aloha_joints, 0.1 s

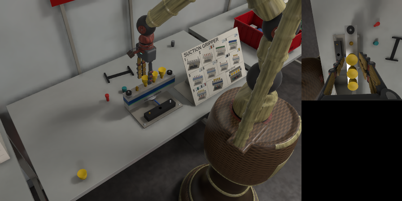R joints -22 3 33 99 3 43 118, 497 205 202, 1 4 -100, 99 -13 0, 53. Torso joints 284. Base. Camera -195 831 1018, 50 -48 -72, -70 -72 -1
[-0.392, 0.059, 0.567, 1.732, 0.051, 0.759, 2.057, 0.40, 0.284, 0.000, 0.000, 0.000]

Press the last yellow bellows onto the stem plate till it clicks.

[-0.392, 0.059, 0.567, 1.732, 0.051, 0.759, 2.057, 0.45, 0.284, 0.000, 0.000, 0.000]
